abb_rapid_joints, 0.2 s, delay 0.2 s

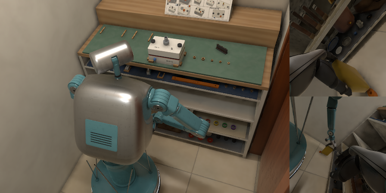R joints 34 48 -73 124 14 -37 7, 328 -69 414, 3 9 -100, 34 94 9, 26, tips 15 26 125, 21 67 125, 4 67 125. L joints 20 5 2 41 -9 6 4, 415 306 159, 4 14 -99, -100 5 -3, 96, tips 15 7 124, 21 -104 124, 4 -104 126. Torso joints 7. Base. Camera -687 -566 1984, 60 28 -74, 32 -94 -10
T_ROB_R: MoveAbsJ [34.5,47.6,-73.1,123.6,14.4,-37.2,6.9], vmax, fine, tool0;
T_ROB_R: g_MoveTo 25.8;
T_ROB_R: Set_thumb [15.4,26.1,124.7];
T_ROB_R: Set_index [21.1,66.7,125.0];
T_ROB_R: Set_middle [4.0,67.2,125.3];
T_ROB_L: MoveAbsJ [20.4,5.5,2.4,41.2,-8.5,5.6,3.8], vmax, fine, tool0;
T_ROB_L: g_MoveTo 96.0;
T_ROB_L: Set_thumb [14.8,7.2,124.2];
T_ROB_L: Set_index [21.2,-104.1,123.5];
T_ROB_L: Set_middle [4.3,-103.6,126.4];
Set_torso [6.8];
Set_base [0.0,0.0,0.0];

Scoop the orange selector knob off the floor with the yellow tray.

T_ROB_R: Set_thumb [15.7,25.7,124.3];
T_ROB_R: Set_index [21.1,66.8,125.0];
T_ROB_R: Set_middle [4.0,67.3,125.3];
T_ROB_L: MoveAbsJ [20.9,5.4,2.5,40.3,-8.5,6.0,3.8], vmax, fine, tool0;
T_ROB_L: g_MoveTo 81.0;
T_ROB_L: Set_thumb [15.2,-15.8,127.0];
T_ROB_L: Set_index [20.9,-94.5,125.8];
T_ROB_L: Set_middle [4.7,-86.9,126.6];
Set_base [-0.2,-0.1,0.0];
